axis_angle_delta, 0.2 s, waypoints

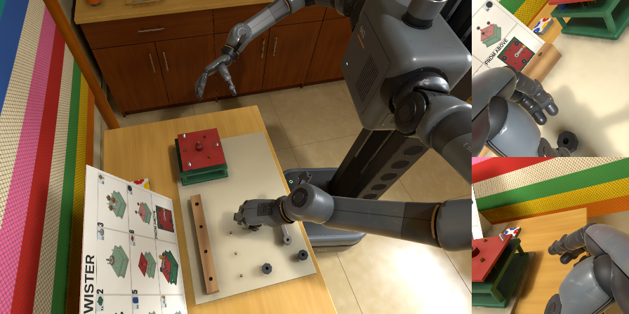R 526 -115 116, -9 80 -60, 100 9 -3, 96, tips 17 -13 122, 29 106 123, 6 107 125, -18 107 121. L 424 327 65, 0 0 -100, -98 20 0, 40, tips 17 -19 123, 26 -76 124, 6 -75 125, -13 -40 67. Base. Camera 508 615 827, -4 -55 -84, -100 4 2

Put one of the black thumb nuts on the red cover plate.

right position: 0.0 0.1 0.0; rotation: -1.00 0.07 0.06 0.9; thumb: 0.0 0.0 0.0
left position: 0.0 0.0 -0.6; gripper: 3.6; thumb: 0.0 -0.2 0.0; index: 0.0 0.1 0.0; middle: 0.0 0.1 -0.1; ring: 0.0 0.0 -0.1
base: 0.0 0.0 0.0
